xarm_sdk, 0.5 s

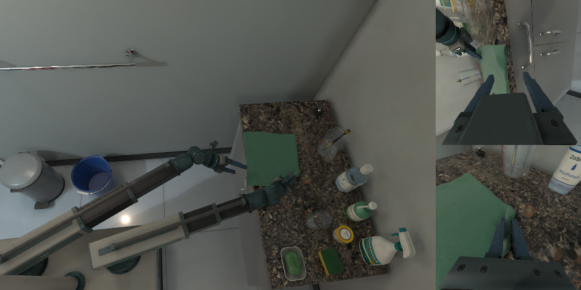R 299 -922 889, 45 -67 -59, -83 -56 -1, 15. L 360 -678 894, -12 -81 -57, 6 57 -82, 66. Camera -75 -442 2075, 43 -12 -90, -12 -99 7
right.set_servo_cartesian([299.1, -922.4, 889.4, -179.4, -53.8, -56.5])
right.set_gripper_position(155)
left.set_servo_cartesian([359.7, -678.1, 894.1, -125.0, -1.2, 172.7])
left.set_gripper_position(698)

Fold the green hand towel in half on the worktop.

right.set_servo_cartesian([298.2, -923.5, 888.2, -179.3, -53.7, -56.6])
right.set_gripper_position(75)
left.set_servo_cartesian([359.8, -678.2, 893.6, -124.9, -1.2, 172.7])
